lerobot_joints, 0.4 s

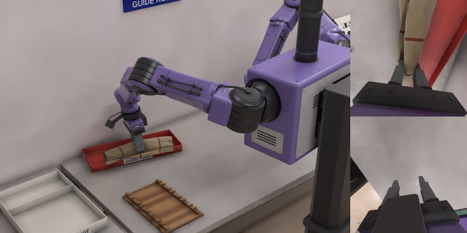R joints 121 26 46 139 -76 -59 42, 285 -94 897, -1 0 -100, 97 -24 -1, 54. L joints 104 21 38 69 -30 -62 -69, 589 185 852, -4 -13 -99, 93 -36 0, 27. Torso joints 784. Base. Camera -678 1210 1815, 64 -61 -46, -70 -72 -2
{"right_j1.pos": 120.6, "right_j2.pos": 25.7, "right_j3.pos": 45.8, "right_j4.pos": 138.6, "right_j5.pos": -76.0, "right_j6.pos": -58.8, "right_j7.pos": 42.0, "right_grip.pos": 57, "left_j1.pos": 103.6, "left_j2.pos": 21.2, "left_j3.pos": 38.4, "left_j4.pos": 69.5, "left_j5.pos": -29.8, "left_j6.pos": -61.9, "left_j7.pos": -69.4, "left_grip.pos": 29, "t1.pos": 784.5, "forward.pos": 0.0, "left.pos": 0.0, "turn_left.pos": 0.0}

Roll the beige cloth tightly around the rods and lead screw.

{"right_j1.pos": 120.6, "right_j2.pos": 25.7, "right_j3.pos": 45.8, "right_j4.pos": 138.8, "right_j5.pos": -76.2, "right_j6.pos": -58.8, "right_j7.pos": 42.2, "right_grip.pos": 57, "left_j1.pos": 101.2, "left_j2.pos": 19.9, "left_j3.pos": 38.5, "left_j4.pos": 66.8, "left_j5.pos": -29.8, "left_j6.pos": -61.1, "left_j7.pos": -70.4, "left_grip.pos": 22, "t1.pos": 784.7, "forward.pos": 0.1, "left.pos": 0.0, "turn_left.pos": 0.0}
